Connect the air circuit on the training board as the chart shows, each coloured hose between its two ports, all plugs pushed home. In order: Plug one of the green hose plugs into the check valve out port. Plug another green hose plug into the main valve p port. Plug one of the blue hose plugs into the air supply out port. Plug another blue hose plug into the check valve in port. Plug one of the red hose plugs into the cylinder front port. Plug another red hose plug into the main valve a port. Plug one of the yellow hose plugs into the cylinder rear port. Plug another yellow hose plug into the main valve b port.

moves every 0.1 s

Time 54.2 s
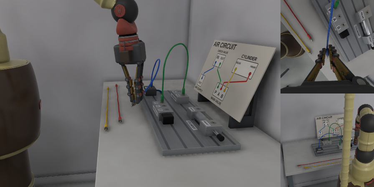C517 R498562433515599506591489461011e404440453

R489482541516506489500
R489486543517506489500
R489490544517506488500
R490493545517507488500
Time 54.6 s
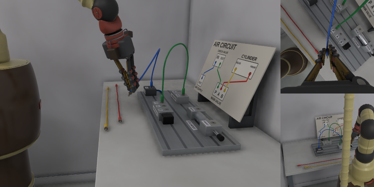C517 R494557450532592524585484450011e391435456

R491496546517507488500
R494498546516507488500
R502500544516506488500
R511500541516506488500
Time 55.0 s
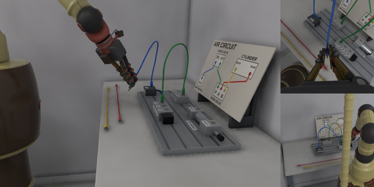C517 R494557468549578538577482439011e384433459

R523500535517507487500
R531501529517507487500
R535501525516507487500
R537501524516507487500
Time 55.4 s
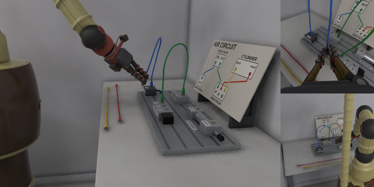C517 R507558479564560548568484429012e392438459

R538501525516507487500
R539502525516507487500
R539502525516508487500
R538503525516508487500
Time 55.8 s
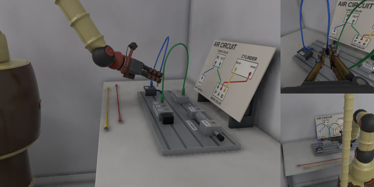C517 R523559489577537552559490420012e405449460

R537505525515508487500
R537506525514507487500
R538508526511506490500
R538510526508504494500
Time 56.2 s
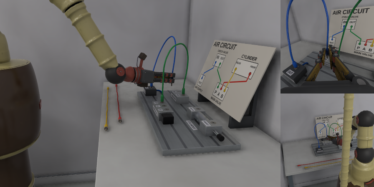C517 R539562499585516550551496414012e416465465

R531513522504503497500
R522515515
R510510508
Re531492503
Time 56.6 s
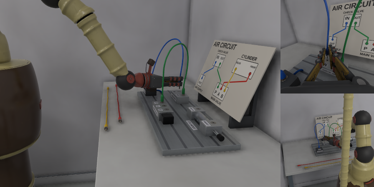C517 R548568505586513549550497413011e423475469

R499499501
R499498500
Re528488501
Re526488500
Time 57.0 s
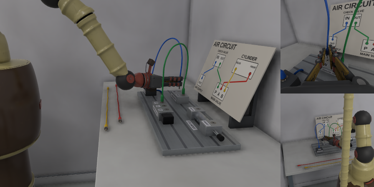C517 R547567505586513549550497413011e423475469

hold
hold
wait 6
R499499500
R499502500
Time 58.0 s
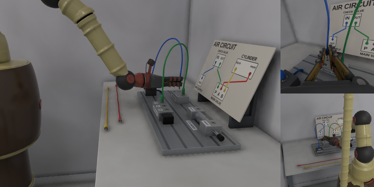C517 R548568505586513549550497413011e423475469

R499505499e508507500
R499505499
R499504500
R499504500
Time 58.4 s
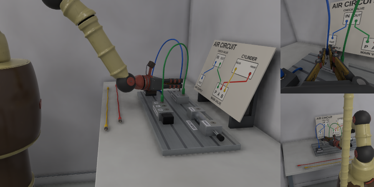C517 R548570505586513549550497413011e425476469

R498505500
R499505499
R499506499
R499505499
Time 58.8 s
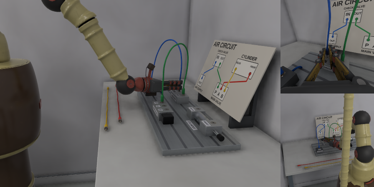C517 R548572505586513549550497413011e426479469

hold
Re509500500
hold
hold
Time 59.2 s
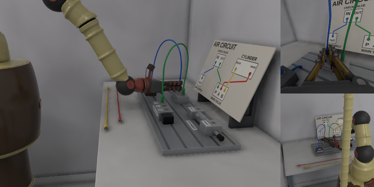C517 R548573505586513549550497413011e427478469

hold
R499502500
R500504500
R500507500
R500509500
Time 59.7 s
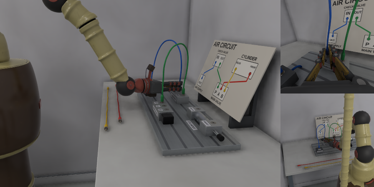C517 R548573505586512549550497413011e427479469

R500511500
R500511501
R500509500
R499509500
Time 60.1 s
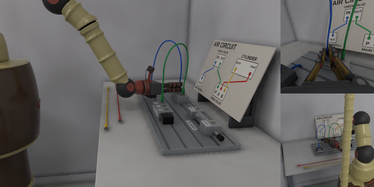C517 R548574505586511550550497414011e428481469

hold
R498508500
R499505500
R499502500
R499500500
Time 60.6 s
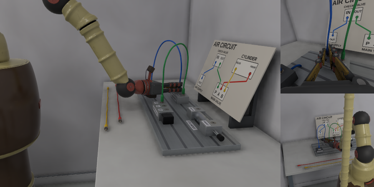C517 R548574505586512549550497413011e427480469

R499498500499500501500
hold
hold
R499498500500500500516
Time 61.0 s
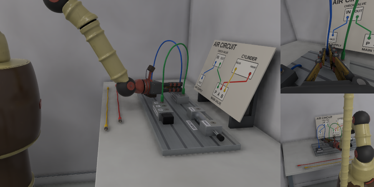C517 R548574505586513549550497414012e427479469

hold
hold
hold
hold
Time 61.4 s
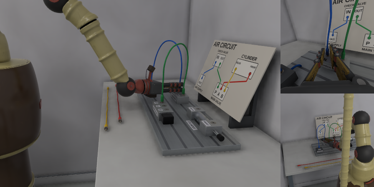C517 R548574505586513549550497414023e427479469

hold
R497498499
R489496494
R479493487499500500500
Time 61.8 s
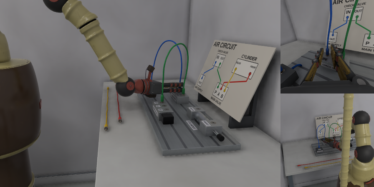C517 R546574504586513549550497413028e426478468

R469489480496497502500
R466486477492495504500
R468486479488492505500
R473489483485490506500
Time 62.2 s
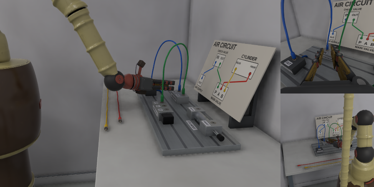C517 R534570496582522552555492417028e419466463

R477491485483489507500
R478490485483490507500
R478489484483490508500
R477490484484490508500
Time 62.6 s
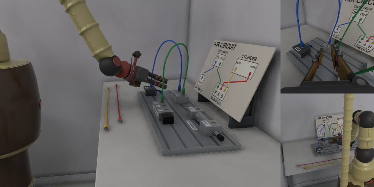C517 R524567490572542556567480428028e414452459

R478490485484489508500
R478491485483489508500
R479490484483489507500
R478490484483490507500
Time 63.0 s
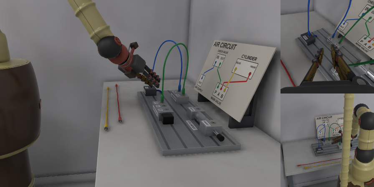C517 R517564485561558554577474442028e410439458

R478491484484490508500
R479491483483490508500
R479493482483489508500
R480493482483489508500
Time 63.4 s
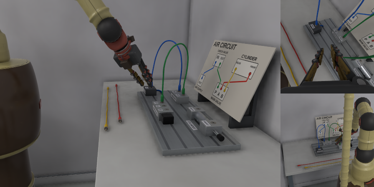C517 R507561478545577545588471461028e409427458

R480494482483490508500
R480495482483490508500
R479497482483490508500
R479497483483490508500
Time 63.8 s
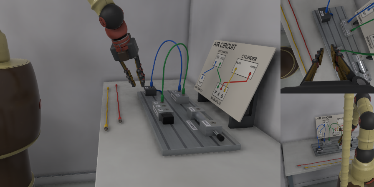C517 R499559471531590532594474480028e409418459

R479499483483490508500
R478500484483490508500
R479502484483490508500
R479504484483490507500
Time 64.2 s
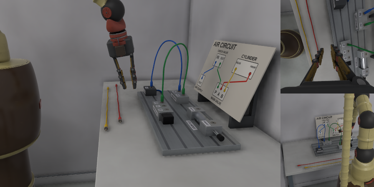C517 R492560465520597517598481496028e410413462

R482509484483490507500
R484514485484490507500
R487522487485490507500
R490529488486492506500
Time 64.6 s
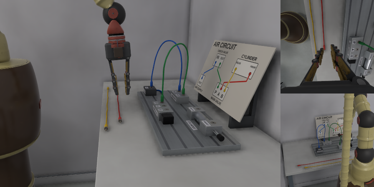C517 R485566458508600495599493514028e414414465

R493531490490495504500
R497526493
R499515496
hold
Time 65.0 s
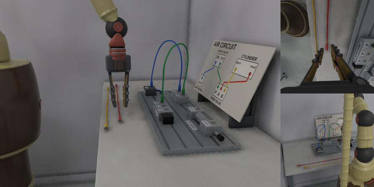C517 R483576455504599487598498519028e421421466

hold
hold
hold
R499506501500502500500
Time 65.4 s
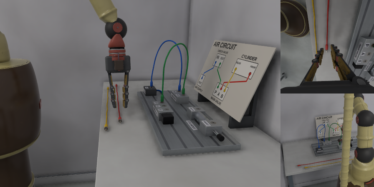C517 R483577455505599487598498519028e421421466

R498513501500505500500
R498518499500506501500
R500517498500505500500
R499516498500503500500
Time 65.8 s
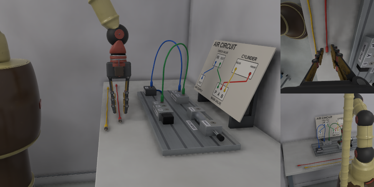C517 R483583455503599487599499512028e425426466

R498514498
R498509498
R499506499
hold
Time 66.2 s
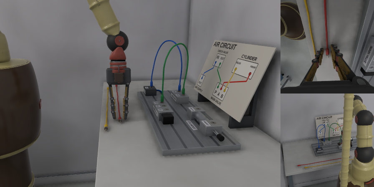C517 R483588454503599487599499511028e427429465

R499500500
hold
hold
R499499500500501500472
R499500500
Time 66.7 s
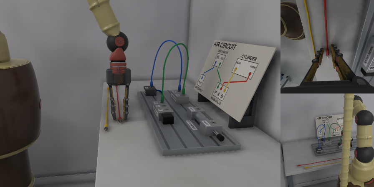C517 R483589454503599487599499511028e427430465

R499500500
R499500500
hold
hold
